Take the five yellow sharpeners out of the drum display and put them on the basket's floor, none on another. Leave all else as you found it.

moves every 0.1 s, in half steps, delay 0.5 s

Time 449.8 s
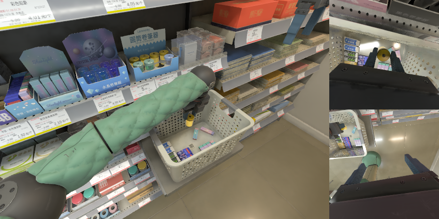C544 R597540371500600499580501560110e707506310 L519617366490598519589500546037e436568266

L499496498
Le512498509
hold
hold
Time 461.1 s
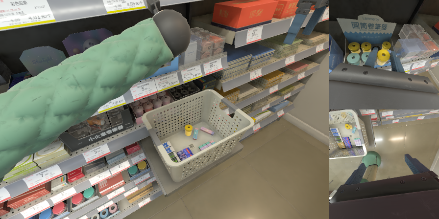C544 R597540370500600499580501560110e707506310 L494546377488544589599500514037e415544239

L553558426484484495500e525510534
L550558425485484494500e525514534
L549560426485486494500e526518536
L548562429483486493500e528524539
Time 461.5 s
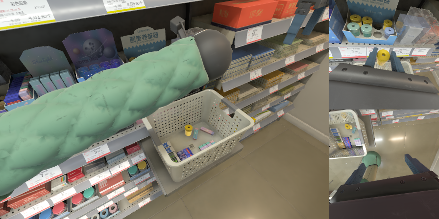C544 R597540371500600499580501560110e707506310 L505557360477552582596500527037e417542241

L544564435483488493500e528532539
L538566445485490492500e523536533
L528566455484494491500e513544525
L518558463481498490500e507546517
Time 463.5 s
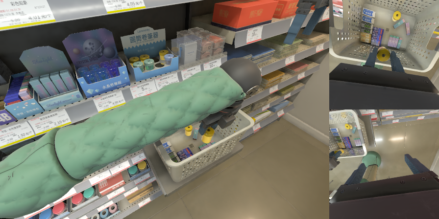C544 R597540371500600499580501560110e707506310 L528596330490598519589500546037e427557256

L481542540e515524515
L488528525
L492512511
hold
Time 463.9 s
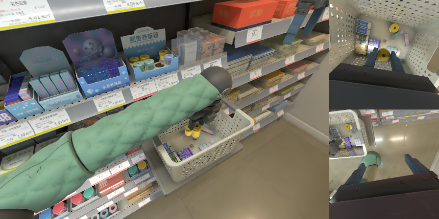C544 R597540371500600499580501560110e707506310 L522609345491598518589500546037e428564258

hold
hold
L501498497
hold
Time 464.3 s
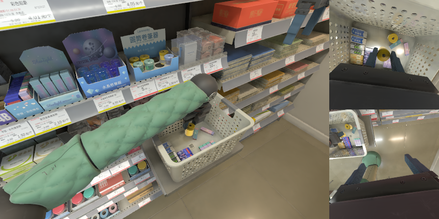C544 R597540371500600499580501560110e707506310 L518618353491598518589500546037e429570260

hold
L499498498
hold
hold
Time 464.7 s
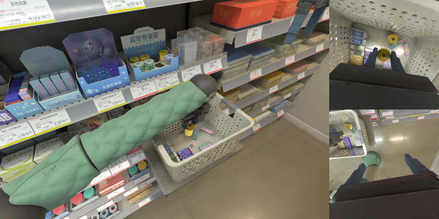C544 R597540371500600499580501560110e707506310 L518618353491598519589499546037e429570259

hold
L500520496502500499500
L499544494505500497500
L499558494506500494500
L499560494506500494500
L499550494e503534501
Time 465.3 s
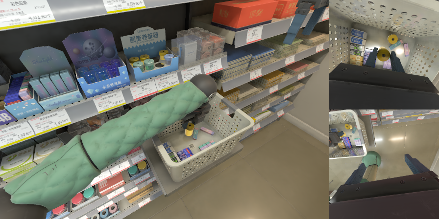C544 R597540371500600499580501560110e707506310 L518618353491598519589499546037e429570260

L500534496e504518503
L501524497
L501520497
L499510498
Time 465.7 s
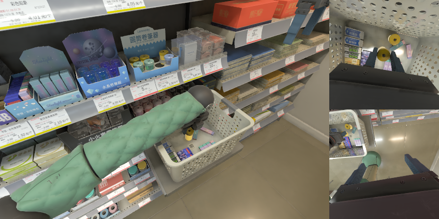C544 R597540371500600499580501560110e707506310 L518628353493597522589496546037e428576258

hold
L498500496
hold
L498500496500498500509
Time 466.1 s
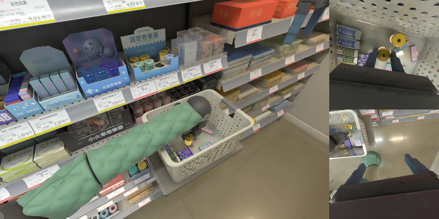C544 R597540371500600499580501560110e707506310 L518636353494597523589495546037e427581257

hold
L498500496500500500500
hold
L501496497
hold
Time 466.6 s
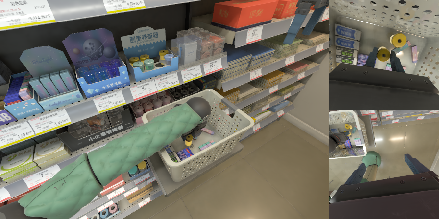C544 R597540371500600499580501560110e707506310 L518637353494597523589495546036e427582257

hold
hold
hold
hold
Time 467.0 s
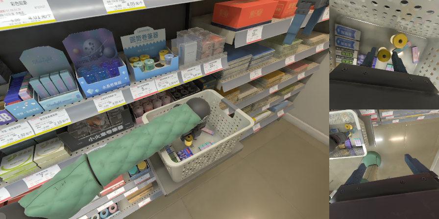C544 R597540371500600499580501560110e707506310 L518637353494597523588495546046e427582257

L498496496
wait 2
L500496496
hold
L499492498
L499470498
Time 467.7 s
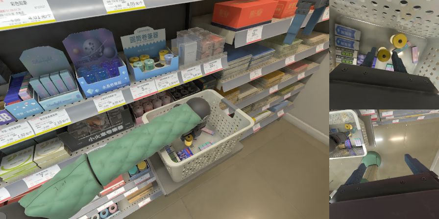C544 R597540371500600499580501560110e707506310 L518637353494597523588495546046e427582257

L499442498503500501497
L491416500506498503509
L483400502511496508500e501444502
L475392504517494511500e498430496
L473390505521492514497
L470390507522490515500
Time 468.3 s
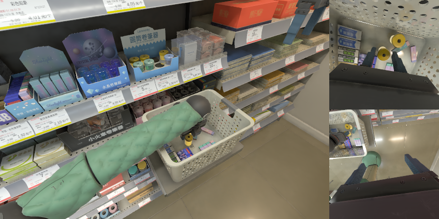C544 R597540371500600499580501560110e707506310 L518633353494597523588495546046e427581257

L471388509522490515500
L472390506522490515500e502434492
L471390505523492517500e503430489
L472390504523492517500e510434493
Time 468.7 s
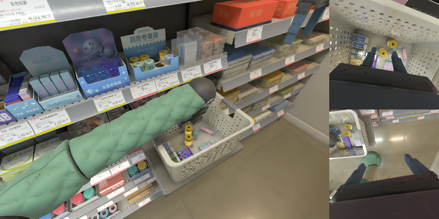C544 R597540371500600499580501560110e707506310 L514612354487594532587495549045e425568256

L474392503521492518500e512440493
L472390504521492518500e510440490
L469392506521492518500e513442491
L463396516521490518500e514446492
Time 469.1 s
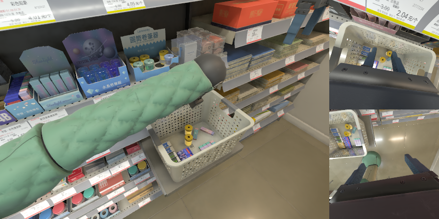C544 R597540371500600499580501560110e707506310 L507588356473585546584497555042e425553253

L458408527521490518500e517456498
L452430546521490518500e520472507
L448452564520490516500e523488517
L447474574517492514500e526502527
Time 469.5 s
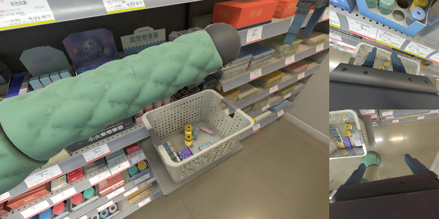C544 R597540371500600499580501560110e707506310 L501565357460572557581499559042e426538249

L449488578514492513500e528508530
L450498575511490512500e532514537
L456502562508488507500e534518541
L469514535503486501500e529520537
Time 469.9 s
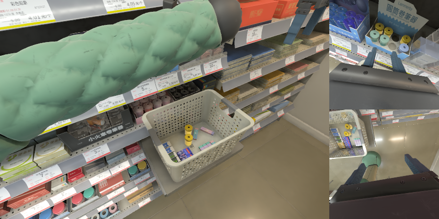C544 R597540371500600499580501560110e707506310 L492548366446556563576500565042e428527247

L482522512497484495500
L491516500495490496500
hold
hold
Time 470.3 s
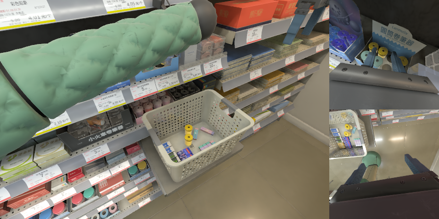C544 R597540371500600499580501560110e707506310 L481546383437546563571501571042e433527251

L494512501498490496500
L489526506495482491500
L490528507495482491500
L490522503496484493500
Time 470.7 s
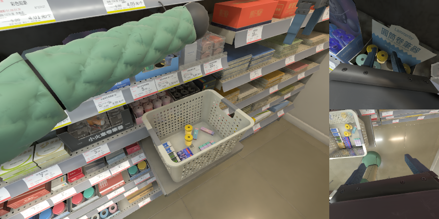C544 R597540371500600499580501560110e707506310 L477549387433548556564500577042e437529256

L495512498
hold
hold
hold
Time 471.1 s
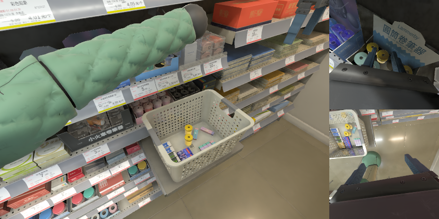C544 R597540371500600499580501560110e707506310 L476553388430552550558500582042e439531259

L501496497500500500497
hold
hold
L498498496500500500497
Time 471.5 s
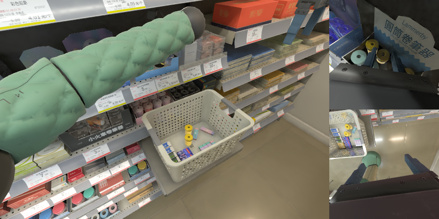C544 R597540371500600499580501560110e707506310 L475556388429554545553500585042e441533261

hold
L499496494500500500497
hold
hold
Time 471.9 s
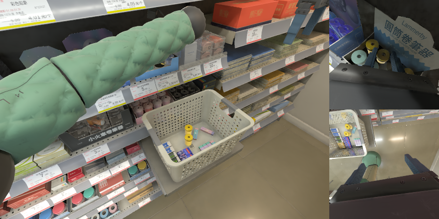C544 R597540371500600499580501560110e707506310 L475556389429554545553500585039e441533261

L501494497500500500496
L501482497505508504509
L501466497507518508500e492488489
L500450491509524513500e484480479
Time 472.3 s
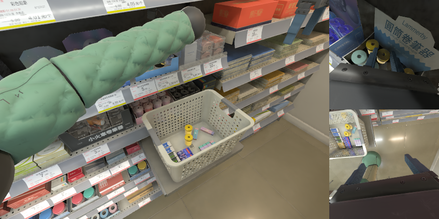C544 R597540371500600499580501560110e707506310 L475556388429554545553500585036e441533261

L502438487513526516500e482478476
L503444489514522513500e484486479
L504454491513518511500
L504474495
L501490497
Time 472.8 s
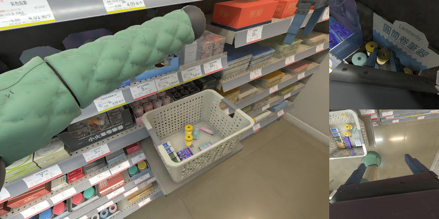C544 R597540371500600499580501560110e707506310 L475553389430551550559500581036e439531259

hold
hold
hold
L499494494
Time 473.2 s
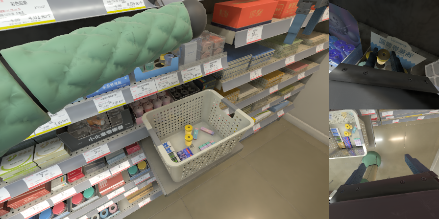C544 R597540370500600499580501560110e707506310 L476542387435538566571499570036e434526252

L499494494
L499494494
hold
hold
